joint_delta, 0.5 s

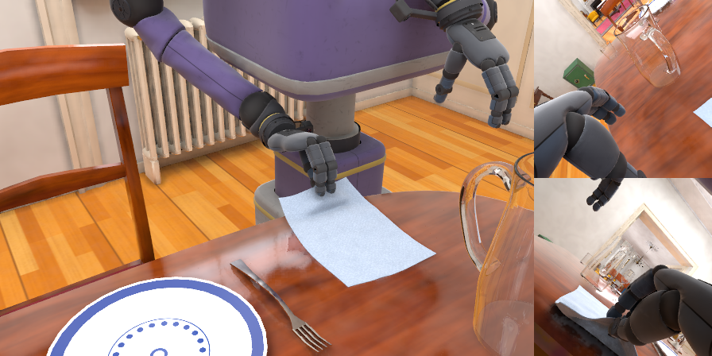R joints -39 17 -28 100 -120 -46 127, 224 -196 41, 68 -7 -73, 73 -7 68, 0, tips 16 32 107, 26 43 108, 7 43 108. L joints 19 -1 -60 111 -19 -101 54, 348 -35 177, 0 0 -100, -100 0 0, 83, tips 17 11 104, 26 -92 107, 7 -92 107. Torso joints 443. Camera 787 -657 452, -74 47 -48, 54 84 -2

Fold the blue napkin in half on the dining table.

R548461576586770662224500t500508498i500495498m500496498 L499500500499500502501500 T501
